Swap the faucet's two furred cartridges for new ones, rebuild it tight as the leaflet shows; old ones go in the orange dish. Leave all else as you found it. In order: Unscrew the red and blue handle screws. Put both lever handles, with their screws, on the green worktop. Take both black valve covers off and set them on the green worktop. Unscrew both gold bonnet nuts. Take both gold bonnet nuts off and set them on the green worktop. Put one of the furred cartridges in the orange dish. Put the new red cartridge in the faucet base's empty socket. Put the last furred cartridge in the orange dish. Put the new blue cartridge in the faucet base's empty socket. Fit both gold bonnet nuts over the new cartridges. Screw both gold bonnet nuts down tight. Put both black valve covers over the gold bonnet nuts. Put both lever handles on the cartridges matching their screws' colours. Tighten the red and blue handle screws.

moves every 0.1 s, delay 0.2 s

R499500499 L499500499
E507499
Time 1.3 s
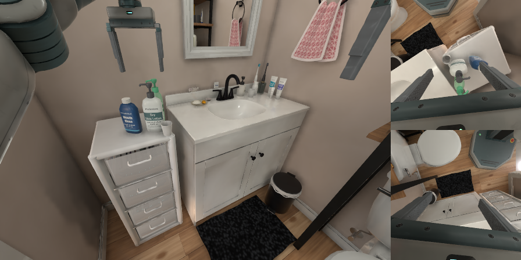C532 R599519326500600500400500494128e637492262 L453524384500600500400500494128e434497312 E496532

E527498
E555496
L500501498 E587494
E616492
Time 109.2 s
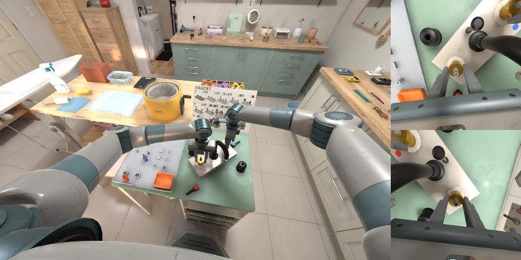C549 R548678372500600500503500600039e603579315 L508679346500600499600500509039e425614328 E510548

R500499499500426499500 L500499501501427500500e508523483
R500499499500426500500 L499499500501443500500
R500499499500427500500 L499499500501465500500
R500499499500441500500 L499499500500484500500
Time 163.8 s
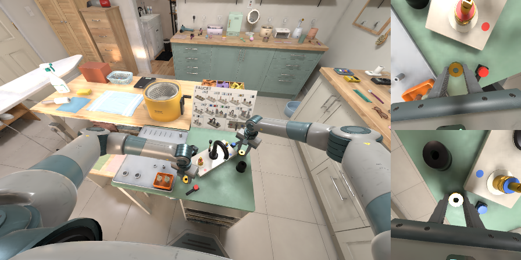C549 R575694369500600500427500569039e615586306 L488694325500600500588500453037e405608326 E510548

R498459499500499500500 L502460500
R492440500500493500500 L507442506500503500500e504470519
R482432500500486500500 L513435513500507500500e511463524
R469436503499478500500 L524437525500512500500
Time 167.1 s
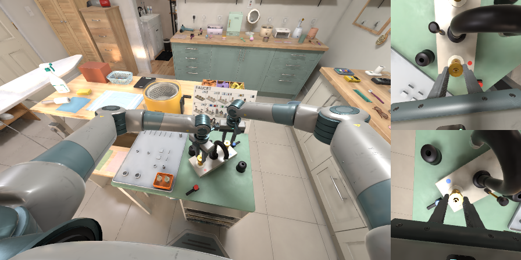C549 R548673372500600500401500511039e604575315 L508673347501600500567500426037e424593339 E510548

R500503498 L501503499500437500500e501519492
R500504498 L500503499500431500500
R500503499 L500503499500430500500
R500503499 L500503499500429501500
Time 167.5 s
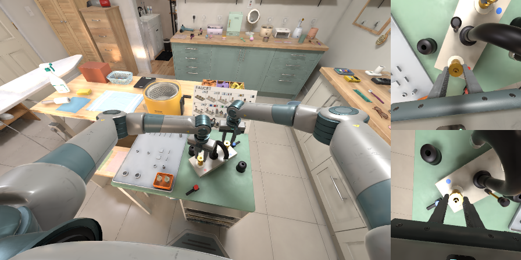C549 R548674372500600500401500511039e604575315 L508674347501600500599499487037e424598337 E510548

R499503499 L500503500500429501500
R499503500 L500504500500429500500
R500503500 L500504499500429500500e503523487
R500503499 L500504499500433500500
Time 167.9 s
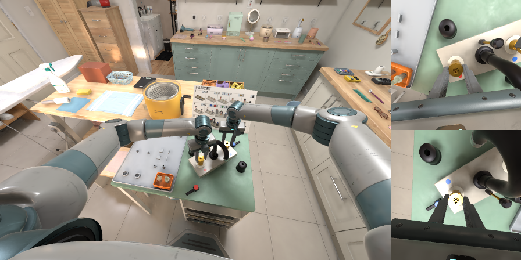C549 R548676372500600500401500511039e603576315 L508675347500600500583500555037e424606333 E510548

R500503499 L500504498500452501500
R500504498500504500500 L500505498
R500504498500524500500e496503501 L500505498
R500505498500546500500 L500504499501500500500
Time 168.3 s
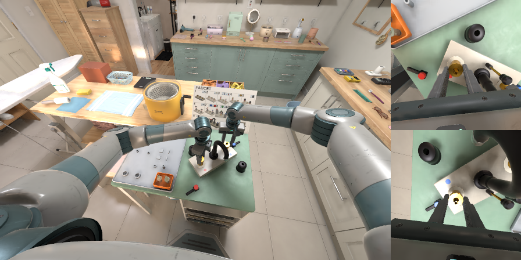C549 R548678372500600500401500514039e603577315 L508677346500600500536500593037e425612329 E510548

R500503498500564500500 L500502500501521500500
R500501498500571500500 L499501499500544500500
R499501498500573500500 L500501499500563500500
R499501499500574500500 L500501500500570500500
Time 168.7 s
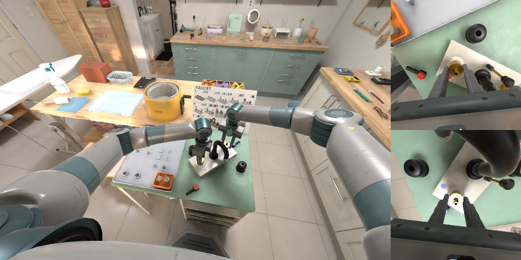C549 R548678373500600501426500567039e603578315 L508678347500600500553500585037e425611330 E510548

R499501499500574500500 L500501500500573500500
R499501499500574501500 L500501500500574500500
R499501499500574501500 L501501500500574500500e501475513
R499501499500574501500 L501501500500574500500
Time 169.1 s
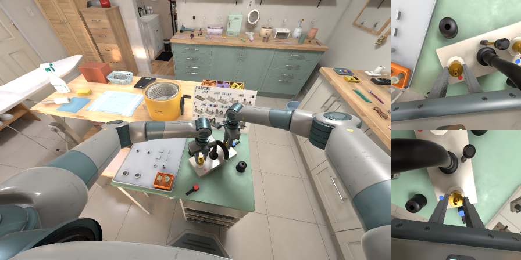C549 R549678373501600500502500600039e603581315 L508678347500600500598500519037e425604335 E510548

R499501499500574500500e498506499 L501501500500574500500
R499501500500574500500 L501501500500574500500
R499501500501574500500 L501501500500574500500
R499501500501574500500 L501501500500574500500
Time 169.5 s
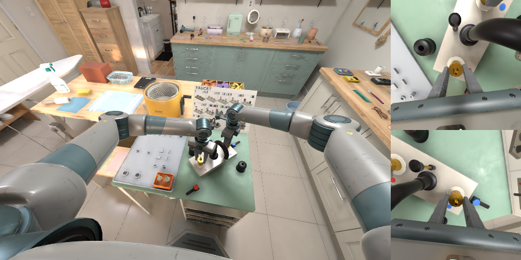C549 R549678373501600499577500564039e603582314 L508678347500600500579500438037e425596339 E510548

R500501500501574500500 L501501500500574500500
R500501500501574500500 L501501499500574500500
R500501500501574500500 L501501499500574500500e507480508
R500501500500574500500 L501501499500574500500
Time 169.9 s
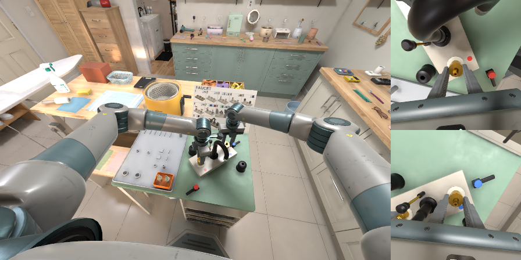C549 R549678372500600499599500484039e604585313 L508678347500600500505500400037e426589342 E510548

R500501500500574500500 L501501499500574500500
R501501500500574500500e497508498 L501501499500574500500
R501501500500574500500 L501501499500574500500
R501501500500574500500 L501501499500574500500
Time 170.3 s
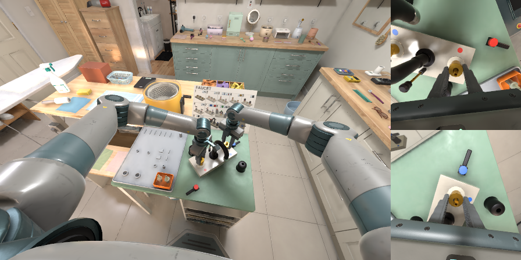C549 R548678372500600500553500415039e604588312 L508678347500600500428500431037e428583344 E510548

R501501500500571500500 L501501498500574500500
R501501499500553500500 L501501498500574501500
R501501499 L501501498500573500500
L501501498500555500500
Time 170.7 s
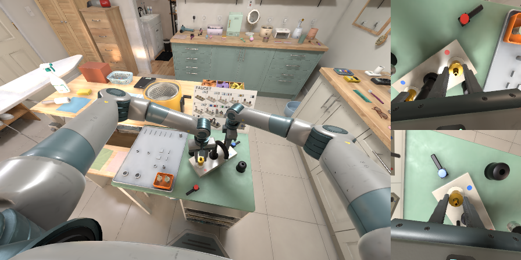C549 R548679372499600500476500403039e604591311 L508679347500600500400500509037e430577345 E510548

L501501498500532500500
R501501499500501500500
hold
hold
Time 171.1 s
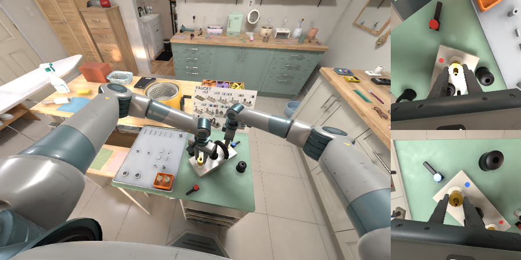C549 R548679372499600500467500406039e604591310 L508679347500600500416500554037e431575346 E510548

hold
R501501499500500500515 L500501499500500500517
hold
hold
hold
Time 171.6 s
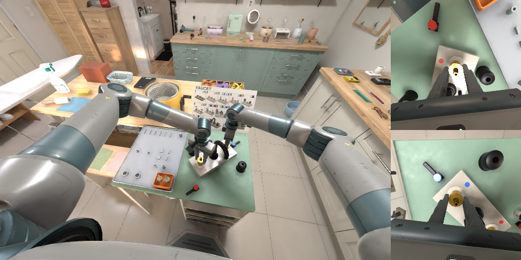C549 R548679372499600500466500406054e604592310 L508679347500600500417500555053e431575346 E510548

R500498498500499499500 L500499498500491500500
R500498498500497499500 L500499498500469500500e500505499
R500498499500488500500 L500499498500447500500
R500499499500468500500 L500499499500433500500
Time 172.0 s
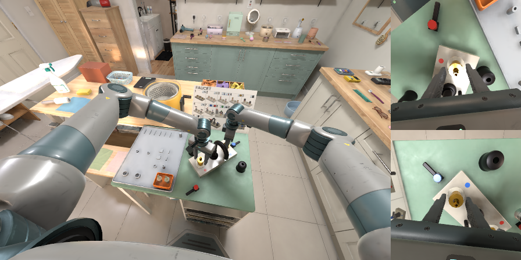C549 R548679372500600500467500406054e603591310 L508679347500600500414500551054e431575346 E510548

R500499499500447500500 L500499499500428500500
R500499499500434500500 L500498499500427500500
R500498499500428500500 L499499499500427500500
R500498499500427500500 L499499499500426500500
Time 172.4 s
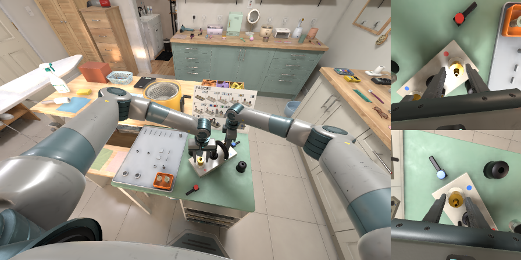C549 R548679372500600499506499400054e603590311 L508679347500600500402500478054e429580344 E510548

R500499499500426500500 L499499499500426500500e496516495
R500499499500426500500 L500499499500426500500
R500499499500426500500 L500499499500427500500
R500499499500427501500 L500499499500427500500
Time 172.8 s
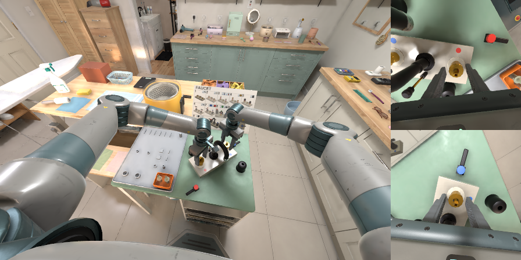C549 R548679372500600500579499439054e604586312 L508679347500600499452500412054e427586342 E510548

R499499499500427501500e497491504 L500499499500426501500
R500498499500427500500 L500499499500426500500
R500498499500426500500 L500499499501426500500
R500499498500426500500 L499499499501427500500
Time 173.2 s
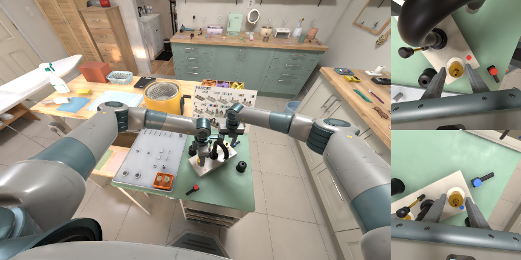C549 R548679372500600500598500519054e604583313 L508678347500600499535499406054e426592340 E510548

R500499499500426500500 L499499499500427500500
R500499498500426500500 L500499499500426500500e500520491
R500499499500426500500 L500500499500426501500
R500499498500427500500 L500499499500426501500
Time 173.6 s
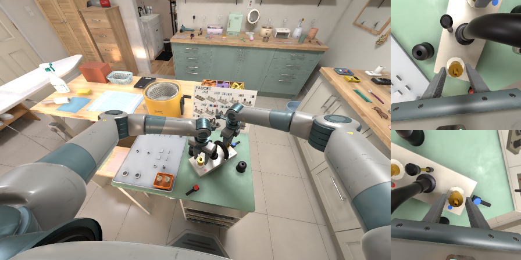C549 R548679372501600500550500587054e603581314 L508678347501600500594499465054e424599336 E510548

R500499498500427500500 L500499499500427500500
R500498498499426500500 L499499499500427500500
R499498499500426500500 L499500499500427500500
R499498499500426500500 L499500499500433501500
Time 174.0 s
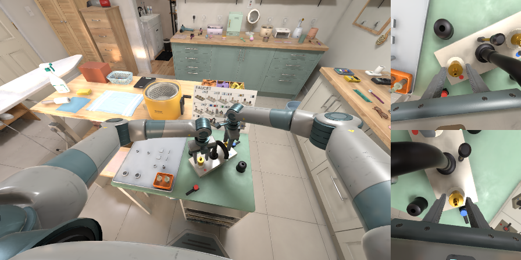C549 R548679372500600500467500595054e603579314 L508678347501600500588500548054e424607332 E510548

R500499499500427500500 L500500499500454501500
R501498499500432500500
R500498499500452500500
R500499499500475500460 L500499499501499500460
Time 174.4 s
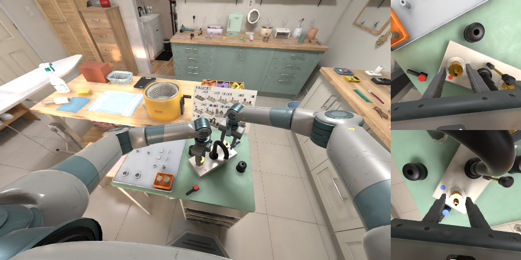C549 R548678372500600500407500537054e603578315 L508678347500600499537500593054e425613329 E510548

R500499498500491500460 L500499499501500500460
R500499498500498500460 L500499499501500500461
hold
R501499498500506499500
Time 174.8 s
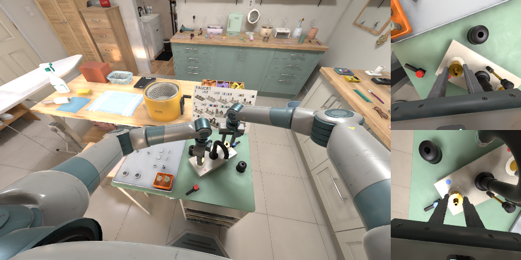C549 R548678372499600500400499506039e603578315 L508678347500600500534500594039e425613329 E510548

R501499499500527499500 L499499499500503500500
R501500499500549500500e497501501 L499499499500509500500
R500500499500565500500 L499499499500528500500
R500500499500571500500 L500499499500549500500e499480512
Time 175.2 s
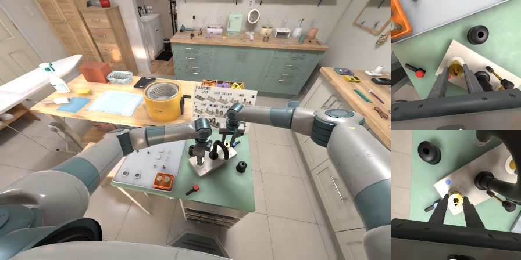C549 R548678372500600500402500522039e603578315 L508678347500600500536500593039e425613329 E510548

R500500499500574500500 L500499500500565500500
R501500499500574500500 L500499500500571500500
R501499499500574500500 L500499500500573500500
R501499499500574500500 L500499500500574500500
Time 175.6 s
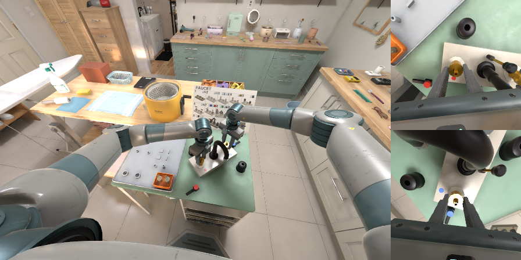C549 R548679372500600501449500586038e603579315 L508679347500600500579500561039e425606333 E510548

R501499499500574500500 L500499500500574499500
R501499499500574500500 L500499500500574499500
R501499499500574500500 L500499500500574499500e501477511
R501499498500574500500 L500499500501574499500
